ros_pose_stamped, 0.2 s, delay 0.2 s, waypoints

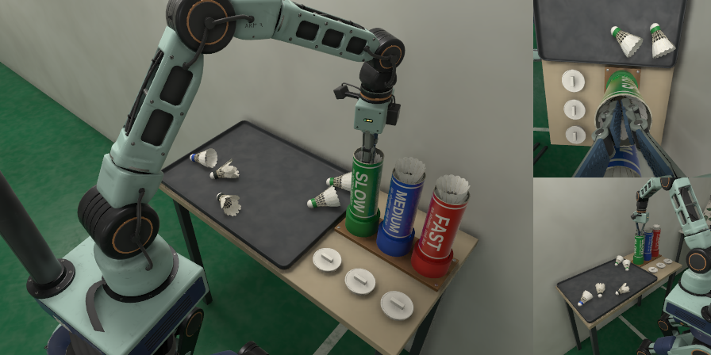R 513 -259 219, 0 0 -100, 99 17 0, 6. Camera -214 -517 845, 60 46 -66, 56 -82 -6
pose: {position: {x: 0.5128, y: -0.2591, z: 0.2192}, orientation: {x: 0.646, y: 0.764, z: -0.001, w: 0.003}}
gripper: {position: 0.0062}

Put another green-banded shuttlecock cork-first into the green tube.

pose: {position: {x: 0.5132, y: -0.2556, z: 0.2190}, orientation: {x: 0.645, y: 0.764, z: -0.001, w: 0.003}}
gripper: {position: 0.0085}
